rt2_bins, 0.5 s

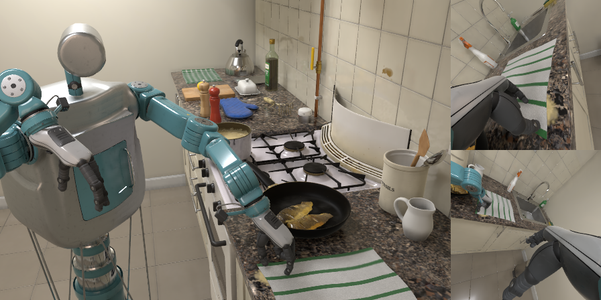R 427 -284 1197, 0 0 -100, 100 0 0, 96, tips 15 -12 123, 21 106 124, 4 106 125. L 700 10 929, 1 0 -100, -100 3 -1, 28, tips 15 -17 125, 15 -76 126, 7 -44 74. Camera 1048 -701 1592, -51 75 -41, 84 55 -3

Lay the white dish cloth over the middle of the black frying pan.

0 128 128 128 128 128 128 0 128 128 128 128 128 128 128 128 128 128 128 123 128 128 128 187 128 126 128 128 130 128 128 128 128
